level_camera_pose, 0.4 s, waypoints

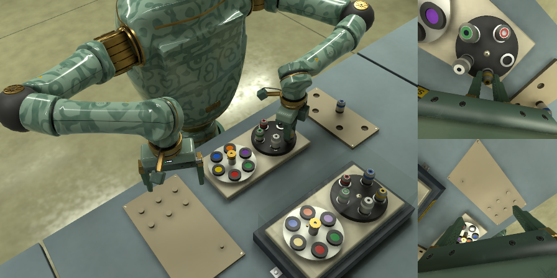R -138 722 524, 0 100 0, -99 0 -11, 108. L 167 851 777, 1 100 0, 53 -1 85, 23. Camera 1764, -6 74 67, 100 8 0
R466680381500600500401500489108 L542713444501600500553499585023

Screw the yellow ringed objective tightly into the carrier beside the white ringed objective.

R466680381500600500401500490108 L542713444501600500572499569016
